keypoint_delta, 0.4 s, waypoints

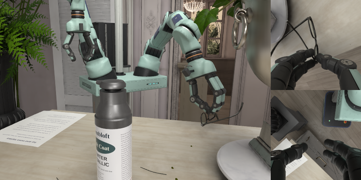R -266 69 1043, 0 100 0, 86 0 51, 40, tips 0 -32 176, 15 30 178, -15 30 178. L 266 224 724, 29 92 -28, -65 40 64, 0, tips 0 11 176, 15 -11 177, -15 -12 177. Camera 294, 0 22 98, 100 0 0

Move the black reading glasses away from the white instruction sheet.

R500500500495500498503500502t500500500i500500500m500500500 L514528500502499499502499499t500497498i500502499m500502499
